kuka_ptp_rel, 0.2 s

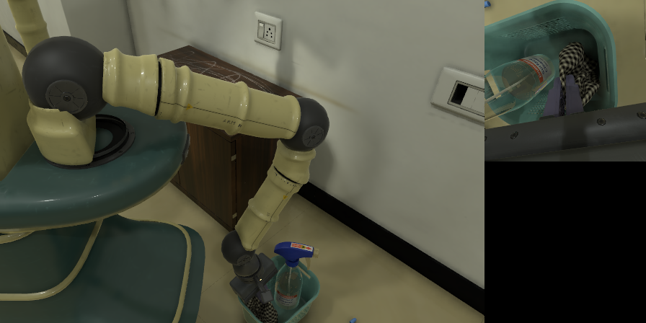R joints -17 105 -5 106 -2 -48 69, 357 53 103, 29 4 -96, -71 -65 -25, 5. Torso joints 330. Camera 312 -465 973, -2 78 -63, 100 2 0

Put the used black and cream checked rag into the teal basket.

PTP_REL {A1 -0.06, A2 0.03, A3 -0.04, A4 -0.05, A5 -0.03, A6 0.02, A7 0.10}
GRIP(6.6)
